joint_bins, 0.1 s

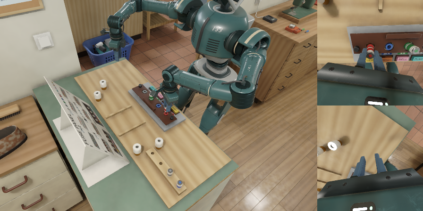R joints 79 67 -78 107 -93 93 89, 433 -331 142, 0 0 -100, -76 -64 0, 28. L joints 91 32 -102 109 -93 78 62, 408 97 88, 0 0 -100, -25 -97 0, 21. Torso joints 431. Base. Camera 910 639 873, -44 -53 -73, -80 59 5

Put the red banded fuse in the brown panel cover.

128 128 128 128 128 128 128 65 126 127 127 127 126 126 128 18 128 128 128 128
